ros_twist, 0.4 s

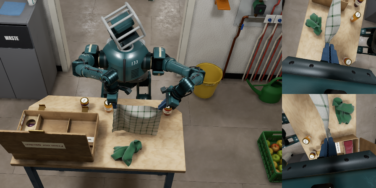R 504 -27 288, 0 7 -100, 100 0 0, 2. L 502 212 288, 0 -53 -85, -100 -1 0, 2. Base. Camera 1549 97 1586, -66 1 -75, -3 100 3

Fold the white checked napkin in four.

right_twist: {linear: {x: -0.021, y: -0.003, z: -0.065}, angular: {x: 0.01, y: 0.01, z: 0.00}}
right_gripper: {position: 0.001}
left_twist: {linear: {x: -0.009, y: 0.001, z: -0.070}, angular: {x: 0.00, y: 0.00, z: 0.00}}
left_gripper: {position: 0.001}
cmd_vel: {linear: {x: 0.000, y: 0.000}, angular: {z: 0.000}}
